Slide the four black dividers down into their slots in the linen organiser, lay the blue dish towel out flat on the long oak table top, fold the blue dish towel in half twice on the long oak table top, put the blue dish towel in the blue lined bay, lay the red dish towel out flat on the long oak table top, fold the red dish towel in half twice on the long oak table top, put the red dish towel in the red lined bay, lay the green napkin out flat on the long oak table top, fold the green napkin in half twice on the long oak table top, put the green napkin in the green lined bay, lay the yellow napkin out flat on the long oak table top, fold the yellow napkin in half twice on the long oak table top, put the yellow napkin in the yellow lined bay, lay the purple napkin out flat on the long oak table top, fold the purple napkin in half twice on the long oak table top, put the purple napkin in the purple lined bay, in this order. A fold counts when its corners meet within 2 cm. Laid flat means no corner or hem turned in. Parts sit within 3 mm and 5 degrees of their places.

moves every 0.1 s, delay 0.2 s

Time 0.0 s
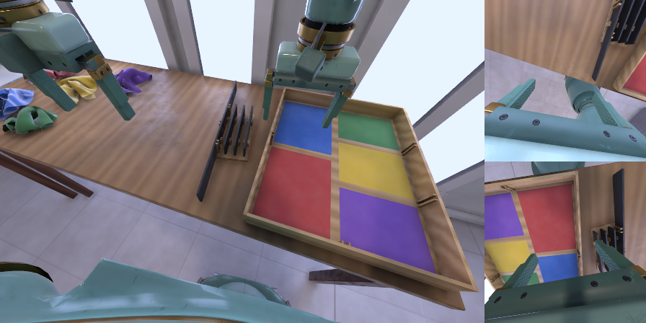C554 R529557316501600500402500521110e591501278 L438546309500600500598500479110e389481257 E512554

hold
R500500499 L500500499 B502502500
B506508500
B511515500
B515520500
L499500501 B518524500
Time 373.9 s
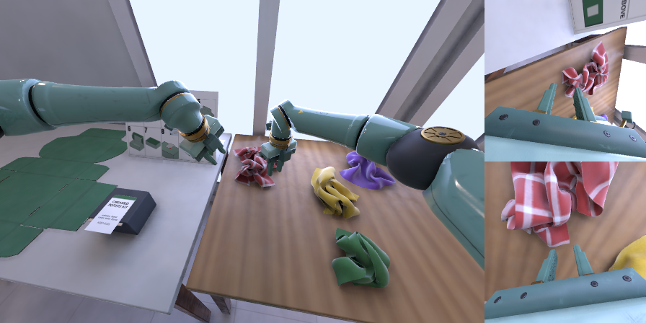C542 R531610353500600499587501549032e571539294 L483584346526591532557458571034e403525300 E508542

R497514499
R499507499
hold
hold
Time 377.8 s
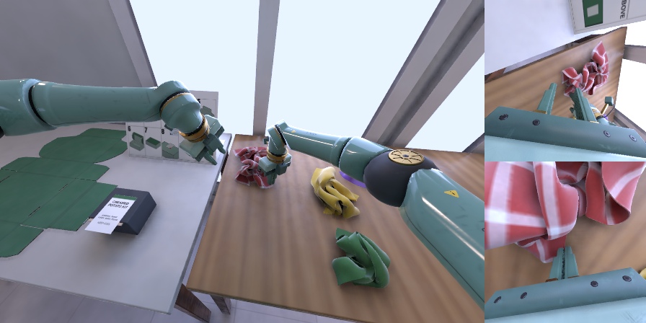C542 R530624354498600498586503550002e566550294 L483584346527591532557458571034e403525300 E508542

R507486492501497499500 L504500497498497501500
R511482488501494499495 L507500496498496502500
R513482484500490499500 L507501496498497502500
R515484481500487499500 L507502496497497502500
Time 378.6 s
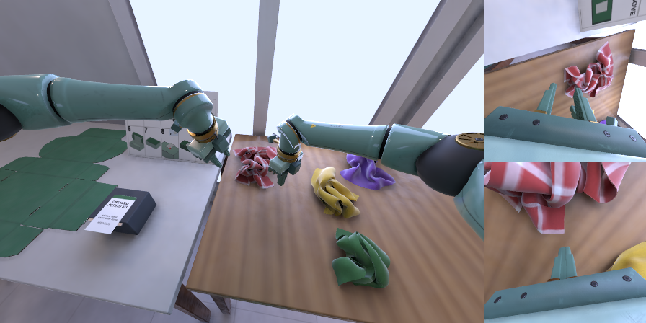C542 R538614345500600501574499567000e584540291 L487585344521593529553465577034e409524302 E508542

R518489479499485500500 L507501495498496502500
R518489479499486500500 L507501495498496502500
R517489479499486500500 L507501497497496502500
R516489481499487500500 L506501497497497501500
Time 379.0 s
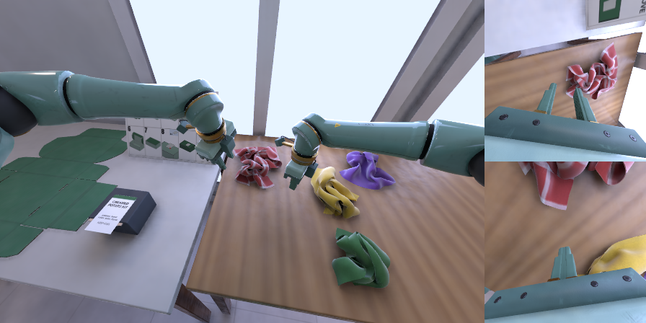C542 R546609336500600500557500582000e596535287 L491586343516595526549469582034e414523304 E508542

R512492486499490500500 L505501497498498501500
R508494491500494500500 L503501498499498501500
R504497495500497500500
hold
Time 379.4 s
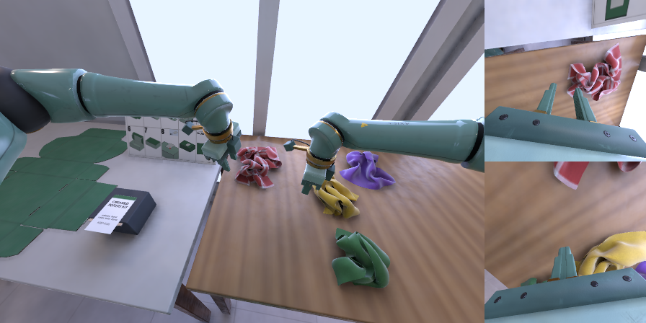C542 R552605328500600500541500591000e604531281 L493586342513597523546474585034e419522306 E508542

hold
hold
R501499499500501499540 L503499503501501499492
R501499499500502500540 L507500508503503498500
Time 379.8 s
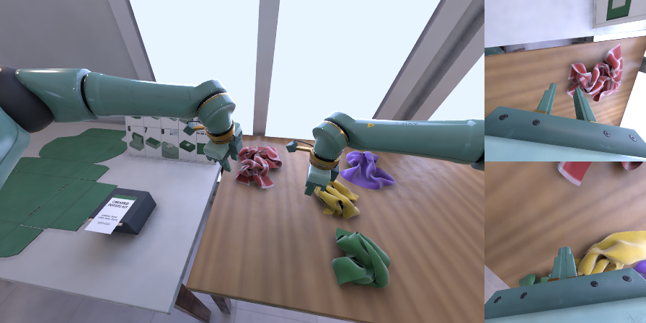C542 R553604327500600500539500592000e606530280 L494587342512597523545474586034e419522306 E508542

R502499499500504500540 L511501515505505496500
R503499499500505500540 L515502521507507494500
R503498499500506500540 L518502524507508494500
R503498498500507500524 L519502526508509494500
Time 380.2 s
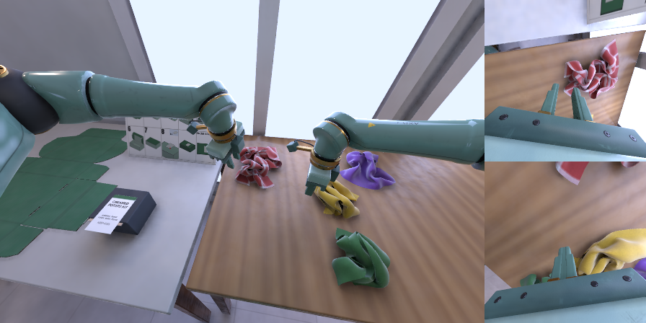C542 R554604327500600500542500591000e606530280 L496587345516595526548469582026e420524307 E508542

R503498498500507500500 L519502527509509493500
R503498498500507500500 L519502527509509492500
R503498498500507500500 L518502526509509493500
R503498498500506500500 L518502525509509493500
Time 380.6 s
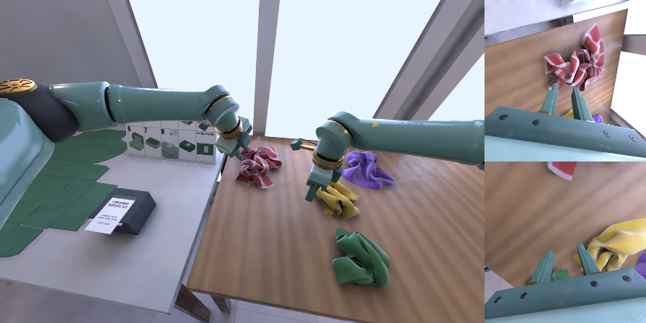C542 R555604327500600500551500586045e607530279 L504588357528590533554456572026e423529308 E508542

R503498498500506500500 L519501525509509493500
R503498498500507500500 L518502525508508493500
R503498499500507500500 L517505523508507493500
R503498499500507500500 L516510520507506494500
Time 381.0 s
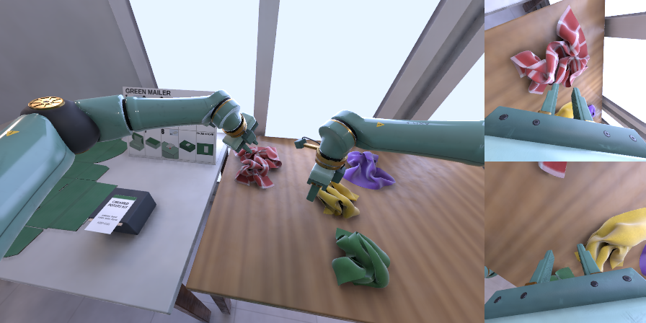C542 R557603326500600500559500581045e608530278 L513589368542582539558442558026e427536310 E508542

R503498498500507500500 L515515516504504497500
R503498498500506500500 L514519513
R503498499500506500500 L513522511
R503498498500506500500 L512522509
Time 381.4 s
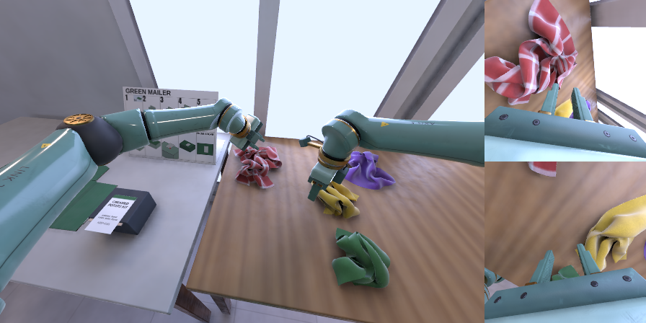C542 R558602325500600500567500574045e610530277 L520594377551575542558434547026e434544311 E508542

R502499498500504500500 L509516507
R501499499500503500500 L505511504
L502505502
hold
